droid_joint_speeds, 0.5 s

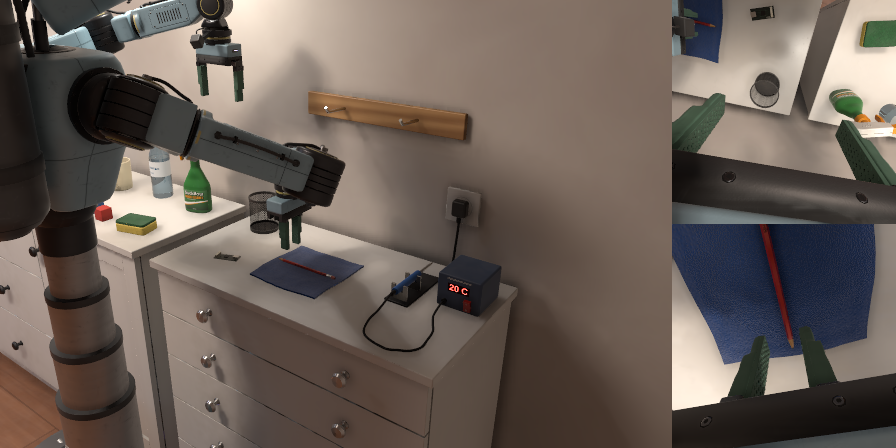R joints 60 35 -81 91 65 -82 -35, 455 -178 66, 0 -1 -100, -100 -1 0, 31. L joints 100 18 -81 79 97 -104 64, 485 63 390, 0 0 -100, 0 100 0, 110. Torso joints 365. Camera -545 -1043 673, 74 54 -39, 59 -81 1

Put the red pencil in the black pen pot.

[-0.07, -0.08, -0.03, -0.13, -0.06, 0.09, -0.03, 0.75, 0.00, 0.00, 0.00, 0.00, 0.00, 0.00, 0.00, 0.00, 0.000]
